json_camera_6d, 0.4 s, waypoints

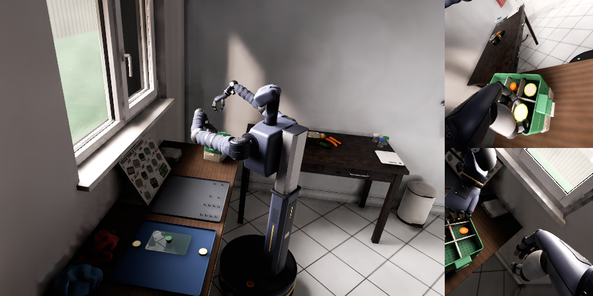R -28 -288 2391, -5 89 45, -99 2 -16, 14, tips 15 32 125, 21 61 125, 4 61 126, -12 62 122, -28 63 109. L -82 -55 2236, -15 90 41, -90 4 -42, 21, tips 15 -22 124, 15 -71 126, 6 -45 66, -10 -42 59, -21 -41 53. Base. Camera 1119, 5 -89 -45
{"right": {"position": [-0.028, -0.288, 2.391], "rotation": [0.155, 0.456, -0.876, -0.986, 0.023, -0.163], "gripper": 0.014, "thumb": [0.015, 0.032, 0.125], "index": [0.021, 0.061, 0.125], "middle": [0.004, 0.061, 0.126], "ring": [-0.012, 0.062, 0.122], "little": [-0.028, 0.063, 0.109]}, "left": {"position": [-0.082, -0.055, 2.236], "rotation": [0.400, 0.436, -0.807, -0.904, 0.044, -0.425], "gripper": 0.021, "thumb": [0.015, -0.022, 0.124], "index": [0.015, -0.071, 0.126], "middle": [0.006, -0.045, 0.066], "ring": [-0.010, -0.042, 0.059], "little": [-0.021, -0.041, 0.053]}, "base": [0.000, 0.000, 0.000]}

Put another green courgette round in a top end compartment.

{"right": {"position": [-0.028, -0.288, 2.391], "rotation": [0.155, 0.456, -0.876, -0.986, 0.023, -0.163], "gripper": 0.013, "thumb": [0.015, 0.033, 0.124], "index": [0.021, 0.061, 0.125], "middle": [0.004, 0.061, 0.126], "ring": [-0.012, 0.061, 0.122], "little": [-0.028, 0.063, 0.109]}, "left": {"position": [-0.083, -0.044, 2.241], "rotation": [0.400, 0.440, -0.804, -0.904, 0.043, -0.426], "gripper": 0.006, "thumb": [0.015, -0.028, 0.123], "index": [0.016, -0.065, 0.124], "middle": [0.006, -0.045, 0.066], "ring": [-0.010, -0.042, 0.059], "little": [-0.021, -0.041, 0.053]}, "base": [0.000, 0.000, 0.000]}
